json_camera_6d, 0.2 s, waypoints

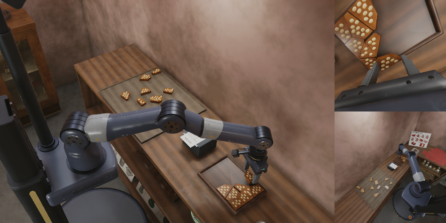R 344 257 1279, 0 72 69, -30 -66 69, 61. Base. Camera 1130, 0 -72 -69
{"arm": {"position": [0.344, 0.257, 1.279], "rotation": [-0.953, 0.211, -0.219, -0.304, -0.656, 0.691], "gripper": 0.061}, "base": [0.000, 0.000, 0.000]}

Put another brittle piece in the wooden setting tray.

{"arm": {"position": [0.344, 0.256, 1.280], "rotation": [-0.952, 0.212, -0.219, -0.305, -0.657, 0.689], "gripper": 0.057}, "base": [0.000, 0.000, 0.000]}
